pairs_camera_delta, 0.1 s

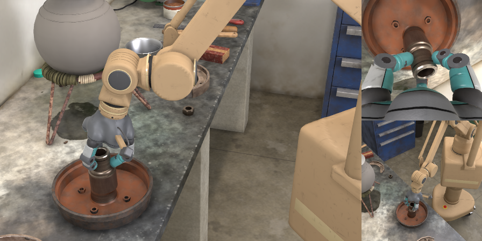R -170 78 1197, -26 80 54, -96 -26 -8, 37, tips 0 -27 118, 27 15 119, -25 14 119. Camera 838, -1 -84 -55

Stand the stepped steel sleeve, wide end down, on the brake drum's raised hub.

position x=+1 y=+4 z=+3 rotation rx=-0.1 ry=+0.0 rz=+0.0 grip=-15 thumb thumb_x=+0 thumb_y=+14 thumb_z=-8 index index_x=-24 index_y=-11 index_z=-18 middle middle_x=+24 middle_y=-12 middle_z=-20
